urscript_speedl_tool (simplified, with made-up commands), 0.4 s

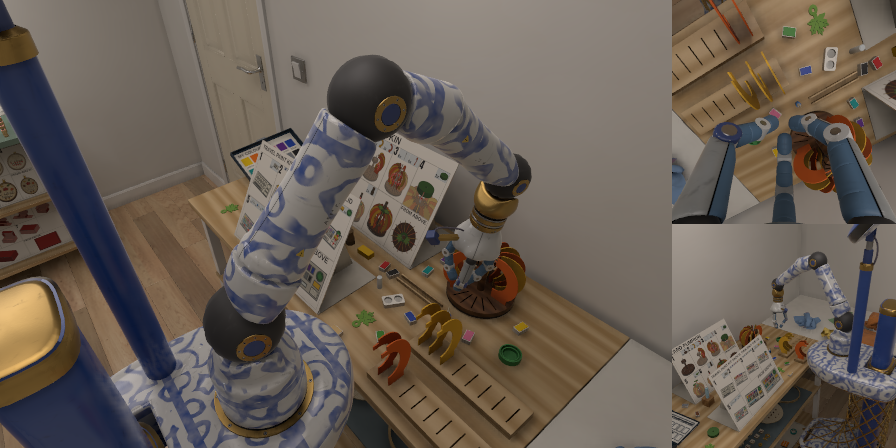R 206 637 640, -18 98 7, 37 1 93, 14, tips 0 -16 146, 13 7 146, -13 8 146. Base. Camera 821, -4 60 80, 100 6 0

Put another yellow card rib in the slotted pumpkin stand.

speedl(in_tool([-0.010, -0.032, -0.001, 0.14, 0.00, -0.67]), a=5)
rq_move(229)
set_thumb([0.000, 0.000, 0.000])
set_index([0.000, 0.000, 0.000])
set_middle([0.000, 0.000, 0.000])
set_base([0.000, 0.000, 0.000])
